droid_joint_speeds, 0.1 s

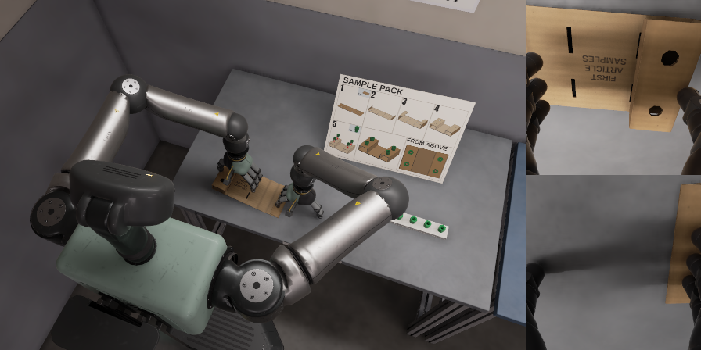R joints 92 38 -120 105 -61 -5 70, 477 -202 19, 0 2 -100, 7 100 2, 126, tips 0 -72 145, 23 71 146, 0 71 146, -23 71 146. L joints 97 7 -115 93 -70 5 81, 491 23 77, 0 8 -100, 8 99 8, 115, tips 0 67 145, 23 -66 147, 0 -66 147, -23 -66 146. Torso joints 807. Base. Camera -99 -364 1348, 43 21 -88, 36 -93 -5

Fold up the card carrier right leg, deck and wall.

[0.00, 0.01, 0.00, 0.00, 0.00, 0.00, -0.01, 0.02, 0.000, 0.000, 0.000, 0.000, -0.009, 0.000, 0.000, -0.016, 0.007, 0.000, 0.000, 0.000, -0.11, 0.39, -0.17, 0.16, 0.10, -0.22, -0.23, 0.08, 0.000, 0.000, 0.000, 0.000, 0.000, 0.000, 0.000, 0.000, 0.000, 0.000, 0.000, 0.000, 0.001, 0.000, 0.000, 0.00]
